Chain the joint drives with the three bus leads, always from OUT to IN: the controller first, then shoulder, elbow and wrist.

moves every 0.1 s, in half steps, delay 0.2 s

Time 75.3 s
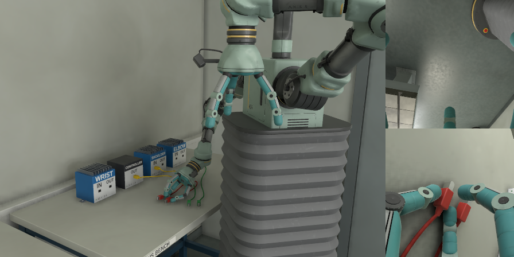C513 R478655600440556444420458544024t500480646i517510647m482510646e530572681 L524539437500600500482500598142t500582647i571459647m429459647e592483421

R502500499
R502502499t500504500i496497500m504497500
Rt500504500i495498500m504497500
R501502502t500499500i495498500m499500500
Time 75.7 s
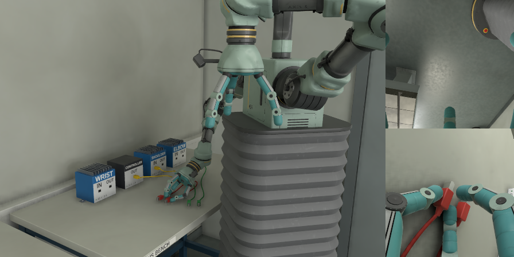C513 R478655600440556444420458544019t500483646i514508647m485509646e530572680 L524539437500600500482500598142t500582647i571459647m429459647e592483421

Rt500503499i496498498m504497498
Rt500510496i488493493m513491493
Rt500517492i482489487m521487487
R502498501t500516491i484490488m521487486
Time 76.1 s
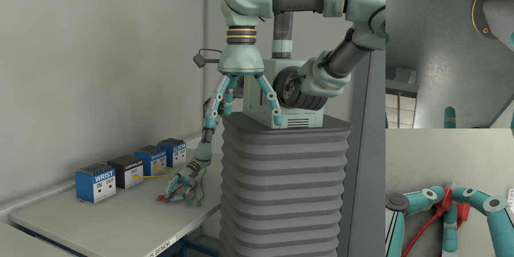C513 R478655600440556443420458544013t500484646i509506646m486509647e530573680 L524539437500600500482500598142t500582647i571459647m429459647e592483421

R502498501t500517490i483490487m521486485
R502496501t500518490i482489486m521485484
hold
R503494503i483490487
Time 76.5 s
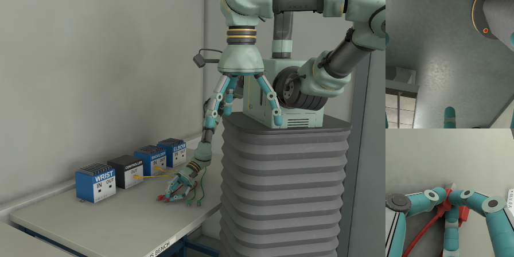C513 R478655600440556443420458544006t500487646i506504644m490509646e530573680 L524539437500600500482500598142t500582647i571459647m429459647e592483421

R502490501t500515492i487492491m517486488
R501480504t500513493i489493492m515487489
R502470506498500501500t500512494i491494494m514488491
R505454517487508499500
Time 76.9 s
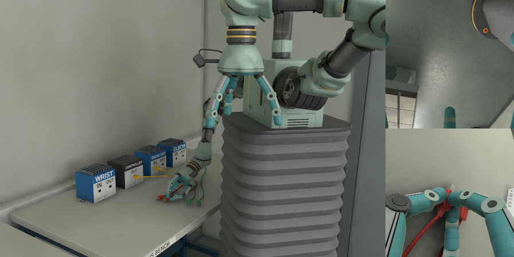C513 R478654600440556444420458544005t500487646i504503643m491509645e530572681 L524539437500600500482500598142t500582647i571459647m429459647e592483421

R507444533477518498500
R512440555460530496500
R515444575450536497500
R516454587443540496500t500514492m514486489
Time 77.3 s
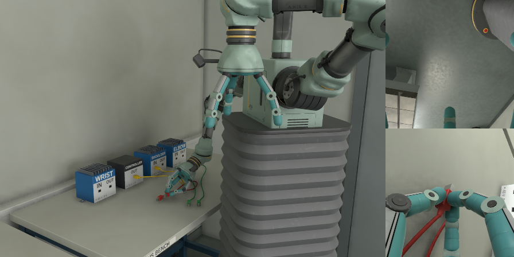C513 R478648602438554443422462549005t500486646i504503643m491509646e532568683 L524539437500600500482500598142t500582647i571459647m429459647e592483421

R518464592439540497500t500516491i488493491m516485487
R516474595439542495500t500518490i486492490m518484486
R517480597439542495500i485491489m519483485
R513486600439542495500
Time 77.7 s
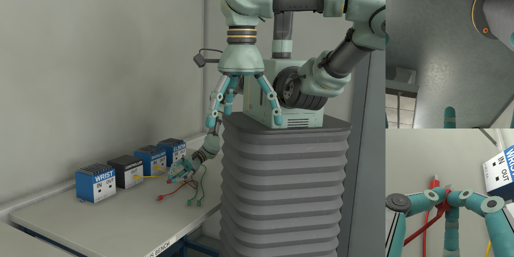C513 R480640616426538444435482574005t500486646i504503643m491509646e539561688 L524539437500600500482500598142t500582647i571459647m429459647e592483421

R513490600439542497500i486492490
R512496600439544497500i484491488m521485485
R512500600441544497500
R508504601441544495500e509520494
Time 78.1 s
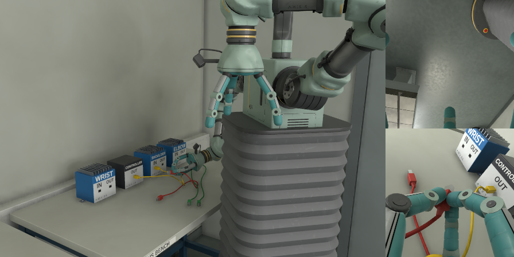C513 R482636633414522453455514588005t500486646i504502643m491509645e543560689 L524539437500600500482500598142t500582647i571459647m429459647e592483421

R505506600441542495500
R501510599441544495500
R498516598441544495500
R496520594441544495500
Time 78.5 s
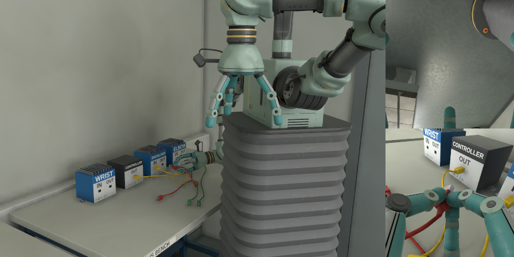C513 R483637651405511470479547586004t500486646i504502643m491509645e545563688 L524538437500600500482500598142t500582647i571459647m429459647e592483421

R491524593441544497500
R485528585441544497500
R480532575443542496500
R476532560449538495500
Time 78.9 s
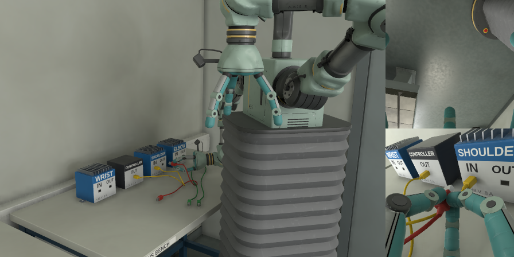C513 R482640668401507492500574567004t500486646i504502643m492509645e546567687 L524539437500600500482500598142t500582647i571459647m429459647e592483420

R478530543457530495500
R482522527474520496500
R488516516t500516492i487492491m517486488
R494508508t500513494i491494494m513488491
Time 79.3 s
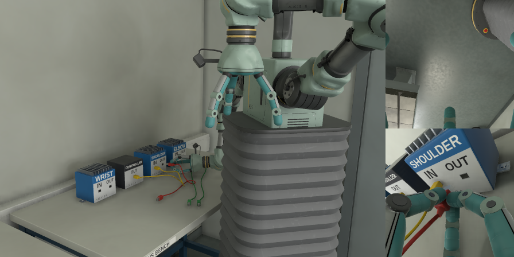C513 R478646680401510512514591539004t500486646i504502643m492509645e545571685 L524539437500600500482500598142t500582647i571459647m429459647e592483420

hold
R500498500500500500500t500513493
hold
hold
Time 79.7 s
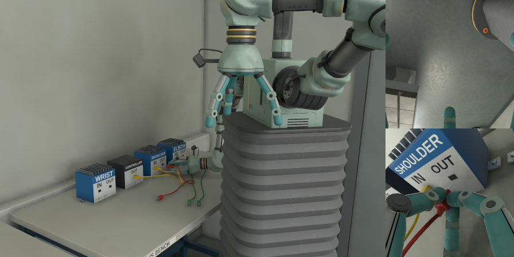C513 R476648682402512516517593534005t500486646i504502643m492509646e544573684 L524539437500600500482500598142t500582647i571459647m429459647e592483420

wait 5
R499496502501500502500i491495494m512488491
R494496508499502504500t500512494i492496495m511489492
R490496511500502506500
R488498511500502506500t500511494i493496495
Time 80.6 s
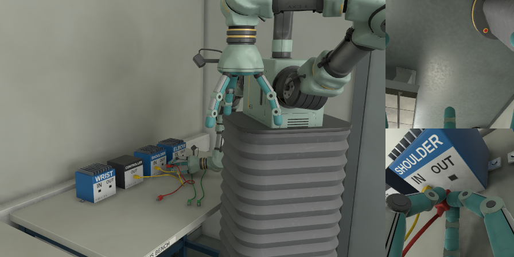C513 R476648682402512516516593534005t500486646i504502643m492509646e544573684 L524539437500600500482500598142t500582647i571459647m429459647e592483420

R490498509m510489493
R489498507
R489498507t500511495i493497496
R489498507
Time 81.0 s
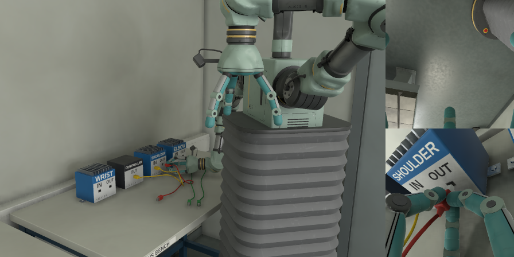C513 R474648684402509516514593533005t500486646i504502643m491509646e544575683 L524539437500600500482500598142t500582647i571459647m429459647e592483420

R489498507
R491496506
R491496506
Rt500513493i491495494m512488491
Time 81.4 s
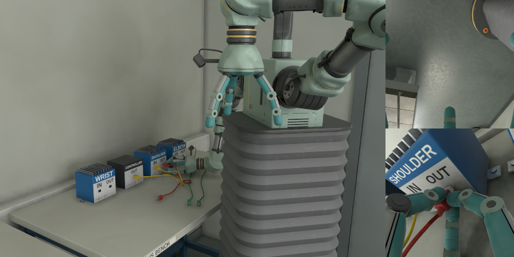C513 R472648685402509516514593533005t500486646i504502643m491509646e543575683 L524539437500600500482500598142t500582647i571459647m429459647e592483420

Rt500514493i489494493m514487490
Rt500515492i489494492m515487489
hold
Rt500511494i492495494m511490492
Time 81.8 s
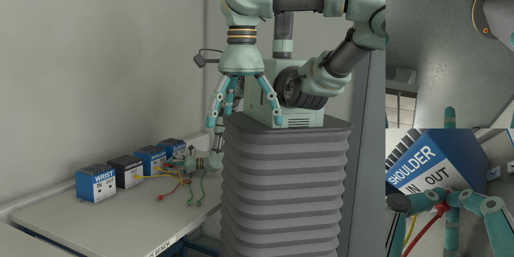C513 R472648685402509516514593533004t500486646i504502643m492509645e543575683 L524539437500600500482500598142t500582647i571459647m429459647e592483420

R499496502t500504498i497498498m504496498
R500496500t500499500i501500500m499500500
R502496499t500498500i502501500m498501500
R503496497t500497500i503502501m497501500
R514496490503500497500t500497500i504502501m497501500
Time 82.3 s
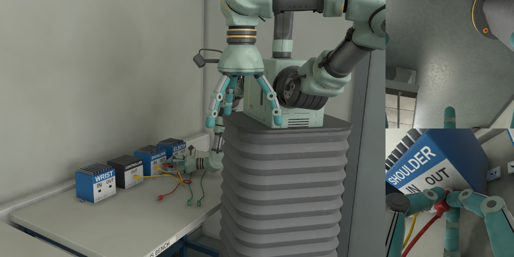C513 R472648685402509516514593533007t500485646i504502642m491510646e543575683 L524539437500600500482500598142t500582647i571459647m429459647e592483420

R522496480508498492500
R525496469511498487500
R520494466513496486500i504502501m499500500
R514496474510498489500i506504502m498499500
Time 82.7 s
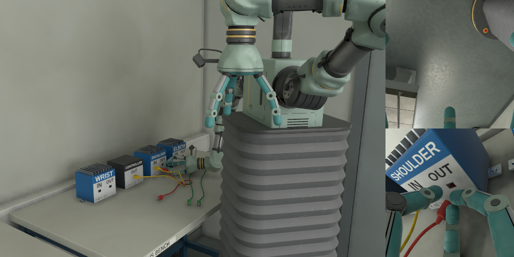C513 R473648683402511516516592536013t500482646i508504643m488512646e544574683 L524539437500600500482500598142t500582647i571459647m429459647e592483420

Ri506504502m497498500
Ri505503502m497498501
hold
Ri502501501
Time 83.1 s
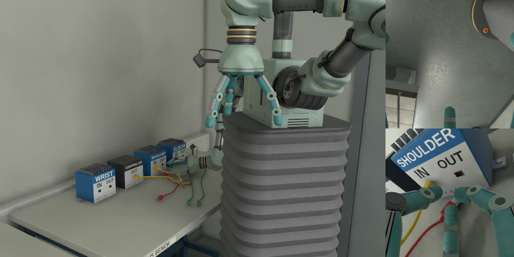C513 R476648679403516516521589541019t500481646i513508645m485510646e544571685 L524539437500600500482500598142t500582647i571459647m429459647e592483420

hold
Rm501499500
R499496502t500504500i496498500m504497500
R491496506m505497500
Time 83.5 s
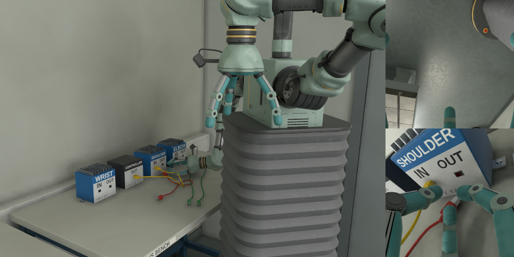C513 R476648679403516516521589541021t500481646i516509646m484509647e544571685 L524539437500600500482500598142t500582647i571459647m429459647e592483420

R490496509t500504500i496498500m505497500
Rt500504500i496498500m505497500
R497498503t500504500i496498500
R495498503t500501500i499499500m502499499
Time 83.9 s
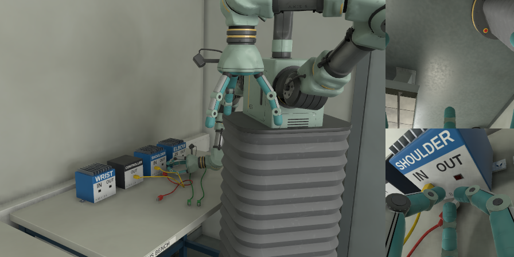C513 R474648680403516516521589541011t500486646i512507646m489506647e544571685 L524539437500600500482500598142t500582647i571459647m429459647e592483420

R491498506t500506497i492495495m509495495
R489498507t500501500i499499500m501499500
R489498507t500507497i491495495m509495495
R489498507i491495495m509495495
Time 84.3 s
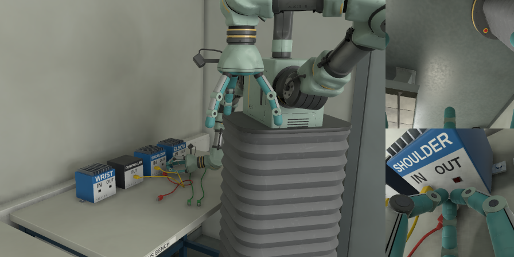C513 R473648681403516516521589541000t500491645i507504645m494503645e543571685 L524539437500600500482500598142t500582647i571459647m429459647e592483420

R490496509t500514492i482490488m518490487
R492496508t500499500i500501500m500501500
R493496506t500500501i499500500m502500499
Rt500499500m501500499
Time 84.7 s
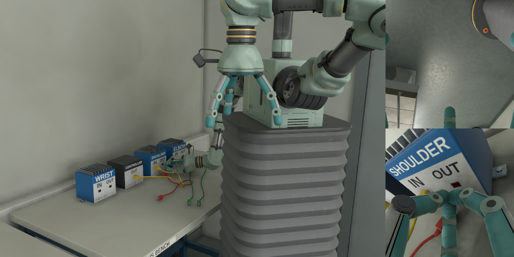C513 R471648682403516516521589541000t500492645i506503645m495502645e543571685 L524539437500600500482500598142t500582647i571459647m429459647e592483420

Rt500501499m502499499
Rt500500501i501501501m498501501
hold
Rt500498501i503502501m497502501
R506496498t500490500i509506500m491506500
R510492499t500486500i512507500m488508500
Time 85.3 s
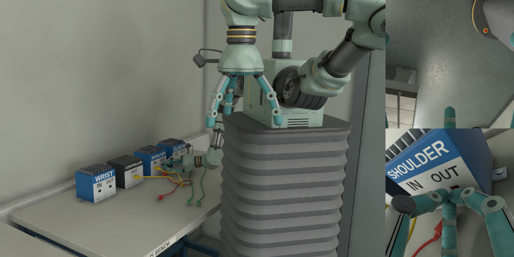C513 R470648683403516516521589541002t500490647i508504646m492504646e542571685 L524539437500600500482500598142t500582647i571459647m429459647e592483420

R516486498507498494500i510506500
R520480499517498485500
R524476498533496475500
R524476496545494466500
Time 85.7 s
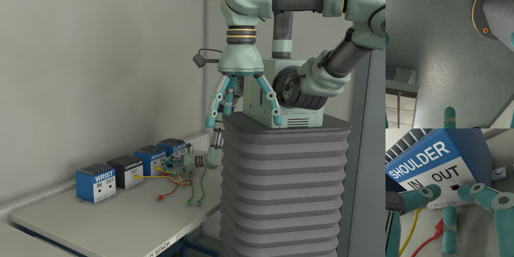C513 R471647683403516516522589541027t500478647i518510646m482511646e543570685 L524539437500600500482500598142t500582647i571459647m429459647e592483420

R526474495553492459500
R525474493557492456500
R525476493556494454500
R525478492556494454500
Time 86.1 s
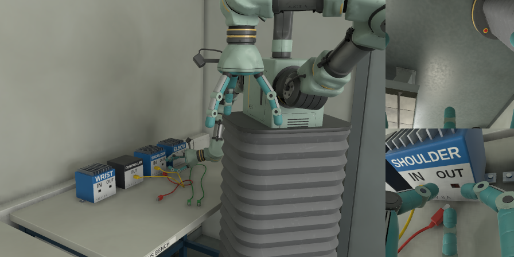C513 R475644683406530519535572560032t500476647i521512646m480512646e542560689 L524539437500600500482500598142t500582647i571459647m429459647e592483420

R520486489556492454500
R515498486556492454500
R506508484556492454500
R498516486557492456500
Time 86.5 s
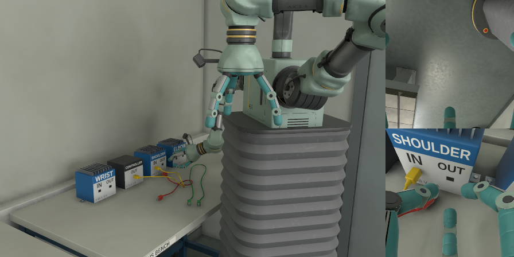C513 R479641682416546528547537580032t500476647i521512646m480512646e541550692 L524539437500600500482500598142t500582647i571459647m429459647e592483420

R493518489557492456500
R492516492556492454500e475540484
R492510494553494457500
R497506495544496464500
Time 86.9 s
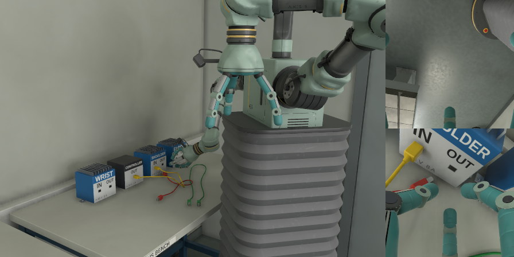C513 R480644680428555542547495588032t500476647i521512646m480512646e539553690 L524539437500600500482500598142t500582647i571459647m429459647e592483420

R499504496533496475500
hold
hold
hold
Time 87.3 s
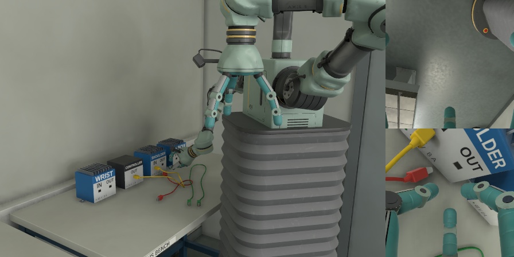C513 R479646679439557555540462584032t500476647i521512646m480512646e535559688 L524539437500600500482500598142t500582647i571459647m429459647e592483421

hold
Rt500501500m500499500
R503506497500502500500t500503499i497498499m503498499
R504514493500504500500t500511496i488493495m512493495
R504522484500506500500t500504499i496498499m504498499
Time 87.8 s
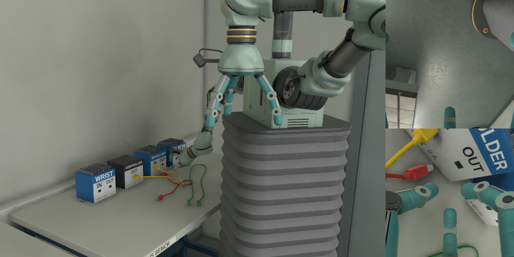C513 R479646679440556556539459582032t500476647i521512646m480512646e535560687 L524539437500600500482500598142t500582647i571459647m429459647e592483421

R501524479500506500500t500510496i488493494m512493494
R495522472500508500500t500495502i505503503m495503503
R488516470500508500500
R481510468501508502500
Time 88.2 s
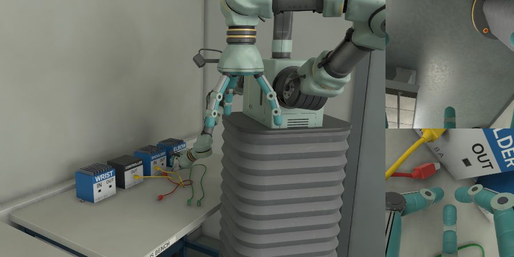C513 R479649677441556558541459581013t500484644i512507643m488507643e534564686 L524539437500600500482500598142t500582647i571459647m429459647e592483421

R478504471501508502500t500498501
R473500474501508502500
R470500479500508500500
R471504493500506500500
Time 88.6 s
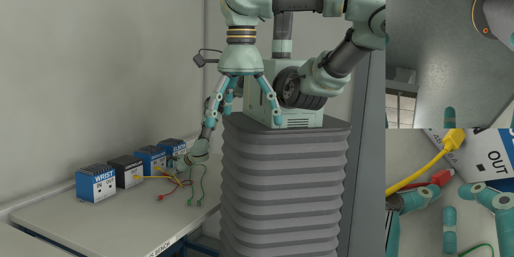C513 R476652672444556561545459579026t500479646i518510647m482510647e532570682 L524539437500600500482500598142t500582647i571459647m429459647e592483421

R475508507500504500500
R482508519
R487508520
R492506517
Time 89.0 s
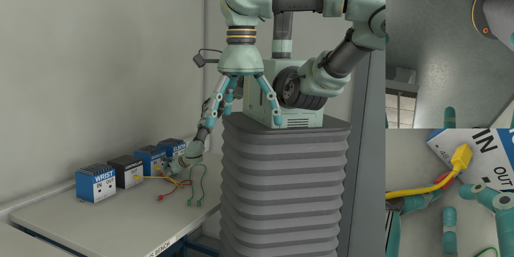C513 R471653670446556563548458577026t500479646i518510647m482511647e529574679 L524539437500600500482500598142t500582647i571459647m429459647e592483421

R495504514
hold
Rt500498501
hold
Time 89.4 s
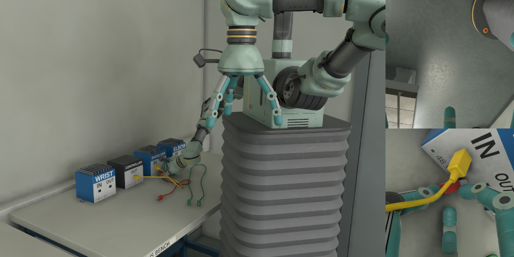C513 R469654673446556563548459577025t500480646i518510647m482511647e529574679 L524539437500600500482500598142t500582647i571459647m429459647e592483421

Rt500497501
hold
R501500502500502500500
R502492501t500497502
R502486499500506500500t500497502
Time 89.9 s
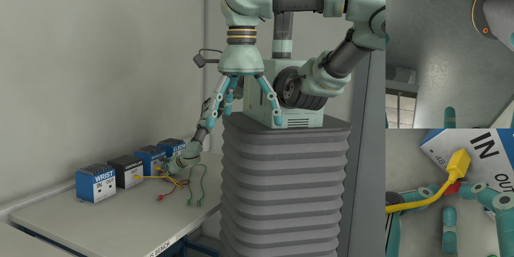C513 R469654673446556563548459577025t500480646i518510647m482511647e529574679 L524539437500600500482500598142t500582647i571459647m429459647e592483421

R496482499502510501500t500497502
R487484499505514503500
R483490498505514503500t500499500
R483496498503514503500t500500499
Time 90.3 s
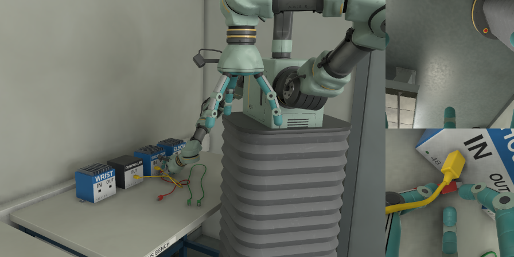C513 R469652673449555565551459575027t500477648i518510647m482511647e529573679 L524539437500600500482500598142t500582647i571459647m429459647e592483421

R489498499t500501499
hold
hold
Rt500501500
